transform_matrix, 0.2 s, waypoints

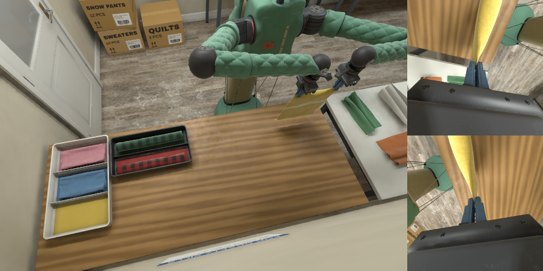R 536 -22 386, 0 0 -100, 100 0 0, 4. L 537 188 387, 0 0 -100, -100 0 0, 4. Base. Camera 1063 -653 1272, -42 10 -90, 23 97 1
right matrix: 0.004 1.000 0.003 0.536 1.000 -0.004 0.000 -0.022 0.000 0.003 -1.000 0.386; gripper: 0.004
left matrix: -0.005 -1.000 0.003 0.537 -1.000 0.005 0.002 0.188 -0.002 -0.003 -1.000 0.387; gripper: 0.004
base: 0.000 0.000 0.000

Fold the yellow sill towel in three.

right matrix: 0.002 1.000 0.003 0.536 1.000 -0.002 0.001 -0.022 0.001 0.003 -1.000 0.386
left matrix: -0.004 -1.000 0.004 0.537 -1.000 0.004 0.003 0.188 -0.003 -0.004 -1.000 0.388
base: 0.000 0.000 -0.001
